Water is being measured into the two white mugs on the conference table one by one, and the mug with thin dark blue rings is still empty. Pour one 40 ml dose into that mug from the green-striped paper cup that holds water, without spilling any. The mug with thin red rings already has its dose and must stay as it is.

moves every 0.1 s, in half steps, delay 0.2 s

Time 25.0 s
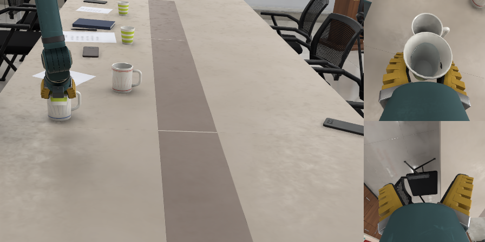C523 R334581509500600500600500508087e281514572 L418639612486576563598500521052e401522597

L498498510486500497500
L498498510486500497500
L498498510486500497500
L498498512486500497500
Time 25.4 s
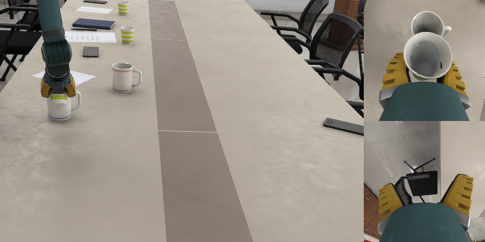C523 R334581509500600500600500508087e281514572 L417639614488582556598500521052e400518602

L500500510488500498500
L500500508490500498500
L500500504490500498500
L498500502
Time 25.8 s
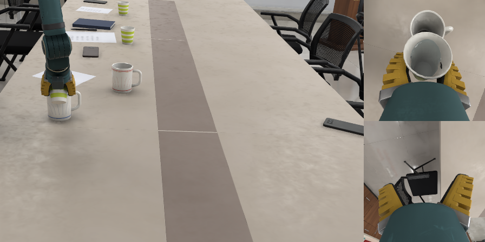C523 R334581509500600500600500508087e281514572 L417638616490588547598500521052e399515607

L498500502496500500500
hold
hold
hold
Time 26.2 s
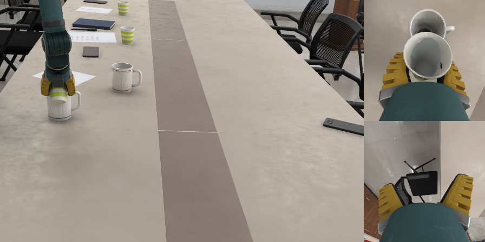C523 R334581509500600500600500508087e281514572 L417639617491590543598500521052e399514609

hold
hold
hold
hold
